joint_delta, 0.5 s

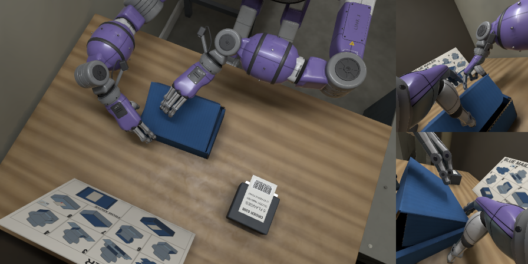R joints 88 33 -30 56 82 -83 -39, 626 -230 867, -17 22 -96, 67 74 5, 96, tips 15 -12 123, 24 106 124, 6 107 125, -10 40 66. L joints 113 14 -90 106 25 -69 86, 544 -147 947, 30 -26 -92, -87 31 -37, 91, tips 15 6 124, 21 -100 126, 4 -99 126, -12 -100 122. Torso joints 367. Base. Camera 850 54 1792, -27 -12 -96, -38 92 -1

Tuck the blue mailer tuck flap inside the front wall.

R500500500499500499499499t500500500i501498501m500500500r500500500 L494501498494491507500485t499495501i500500500r500500500 B500500500
